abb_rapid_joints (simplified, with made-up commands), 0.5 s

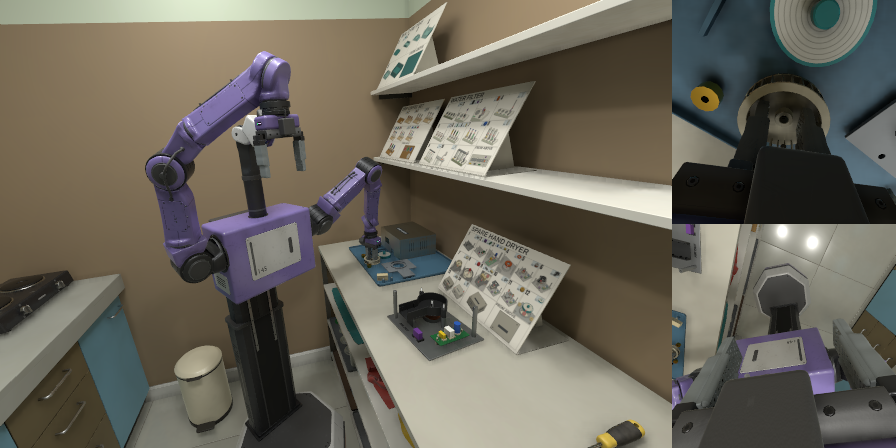R joints 169 8 52 60 59 -164 118, 351 -73 598, 1 0 -100, 0 -100 0, 94. L joints 153 44 -88 115 64 -37 -40, 28 615 21, 0 0 -100, 100 -1 0, 30. Torso joints 785. Base. Camera 975 -497 682, -70 65 -30, 70 71 -8
T_ROB_R: MoveAbsJ [169.4,7.8,51.6,60.2,59.4,-164.0,117.7], v10, fine, tool0;
T_ROB_R: g_MoveTo 94.0;
T_ROB_L: MoveAbsJ [152.9,44.4,-87.7,115.1,64.1,-36.7,-39.7], v10, fine, tool0;
T_ROB_L: g_MoveTo 30.0;
Set_torso [785.0];
Set_base [0.0,0.0,0.0];

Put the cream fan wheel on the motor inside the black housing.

T_ROB_L: MoveAbsJ [152.9,44.8,-87.6,114.9,64.2,-36.4,-39.5], v10, fine, tool0;
T_ROB_L: g_MoveTo 0.0;
Set_base [0.0,-0.1,0.0];
